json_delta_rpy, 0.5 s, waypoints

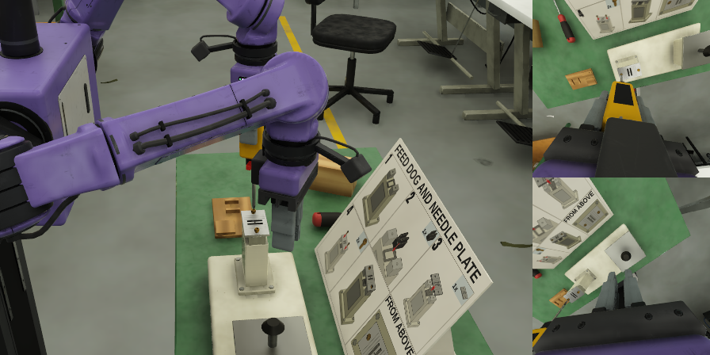R 481 -352 320, 0 0 -100, -37 -93 0, 15. L 442 -83 341, 1 0 -100, -35 -94 0, 46. Base. Camera 424 -1017 812, 4 85 -52, 100 -3 2

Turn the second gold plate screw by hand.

{"right": {"position": {"x": -0.3, "y": 0.1, "z": 0.2}}, "left": {"position": {"x": -0.5, "y": 0.4, "z": -3.8}, "grip": 0.39}}
